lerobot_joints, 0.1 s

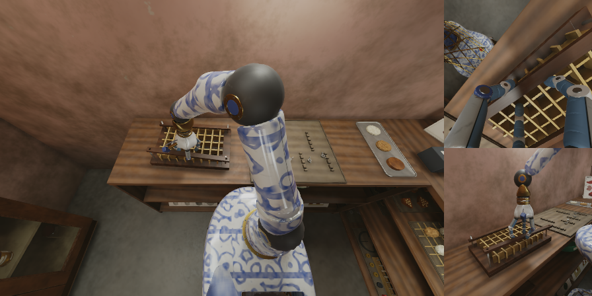R joints -30 27 13 108 1 45 28, 373 307 107, -8 8 -99, 97 23 -6, 60, tips 0 -14 148, 39 36 146, -38 26 148. Torso joints 497. Base. Head 0 57. Camera 10 152 728, 54 0 -84, 0 -100 0
{"j1.pos": -30.5, "j2.pos": 27.5, "j3.pos": 12.7, "j4.pos": 108.3, "j5.pos": 1.1, "j6.pos": 45.0, "j7.pos": 27.7, "grip.pos": 42, "thumb_x.pos": 0.0, "thumb_y.pos": -14.4, "thumb_z.pos": 148.0, "index_x.pos": 38.7, "index_y.pos": 36.2, "index_z.pos": 145.9, "middle_x.pos": -38.5, "middle_y.pos": 25.6, "middle_z.pos": 147.8, "t1.pos": 497.1, "forward.pos": 0.0, "left.pos": 0.0, "turn_left.pos": 0.0, "pan.pos": 0.1, "tilt.pos": 57.3}

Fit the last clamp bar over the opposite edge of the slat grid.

{"j1.pos": -30.4, "j2.pos": 27.8, "j3.pos": 12.7, "j4.pos": 108.5, "j5.pos": 1.0, "j6.pos": 44.5, "j7.pos": 27.4, "grip.pos": 36, "thumb_x.pos": 0.0, "thumb_y.pos": -3.4, "thumb_z.pos": 143.0, "index_x.pos": 59.7, "index_y.pos": 28.2, "index_z.pos": 145.9, "middle_x.pos": -38.5, "middle_y.pos": 23.6, "middle_z.pos": 146.9, "t1.pos": 497.2, "forward.pos": 0.0, "left.pos": 0.0, "turn_left.pos": 0.0, "pan.pos": 0.2, "tilt.pos": 57.2}
